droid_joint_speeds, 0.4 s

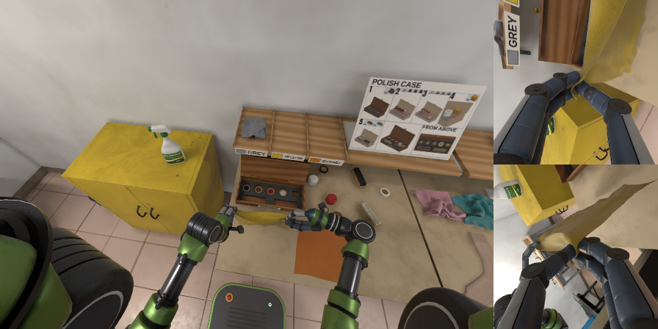R joints 20 -14 107 89 -92 104, 405 -114 1072, 12 75 -65, -35 -58 -74, 0, tips 0 -5 146, 12 5 148, -12 3 147. L joints -18 -28 132 6 -88 15, 408 112 1072, 80 -17 -57, -59 -9 -80, 0, tips 0 6 146, 12 -3 148, -12 -3 147. Torso joints 814. Base. Camera 105 10 1811, 59 9 -80, 14 -99 0

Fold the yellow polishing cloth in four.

[0.19, -0.30, 0.25, 0.00, -0.19, -0.05, 1.00, 0.000, 0.000, 0.000, 0.000, 0.000, 0.000, 0.000, 0.000, 0.000, -0.30, -0.37, 0.19, -0.08, 0.20, 0.27, 1.00, 0.000, 0.000, 0.000, 0.000, 0.000, 0.000, 0.000, 0.000, 0.000, 0.000, 0.000, 0.000, 0.000]
